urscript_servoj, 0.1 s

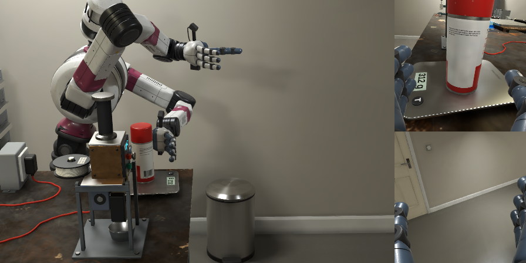R joints 170 29 54 131 -132 -101 -152, 614 -227 360, 88 -48 0, -48 -88 0, 126, tips 0 -76 145, 23 74 146, 0 74 146, -23 74 147. L joints 82 -1 90 100 57 5 -84, 372 -344 85, -17 -99 0, -99 17 0, 114, tips 0 66 145, 23 -65 147, 0 -65 147, -23 -65 147. Torso joints 109. Camera 564 -2130 761, -2 95 -33, 100 2 -2
servoj([2.9587, 0.5112, 0.9427, 2.2869, -2.2955, -1.7673, -2.6537]) # right
rq_move(0) # right
set_thumb([0.000, -0.076, 0.145]) # right
set_index([0.023, 0.074, 0.146]) # right
set_middle([0.000, 0.074, 0.146]) # right
set_ring([-0.023, 0.074, 0.147]) # right
servoj([1.4364, -0.0259, 1.5715, 1.7441, 1.0033, 0.0923, -1.4704]) # left
rq_move(24) # left
set_thumb([0.000, 0.066, 0.145]) # left
set_index([0.023, -0.065, 0.147]) # left
set_middle([0.000, -0.065, 0.147]) # left
set_ring([-0.023, -0.065, 0.147]) # left
set_torso([0.109])

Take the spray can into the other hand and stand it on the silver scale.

servoj([2.9586, 0.5109, 0.9430, 2.2865, -2.2944, -1.7678, -2.6537]) # right
set_thumb([0.000, -0.075, 0.145]) # right
servoj([1.4803, 0.0437, 1.5617, 1.8087, 1.0216, 0.0729, -1.4480]) # left
rq_move(7) # left
set_thumb([0.000, 0.072, 0.145]) # left
set_index([0.023, -0.071, 0.147]) # left
set_middle([0.000, -0.071, 0.147]) # left
set_ring([-0.023, -0.071, 0.147]) # left
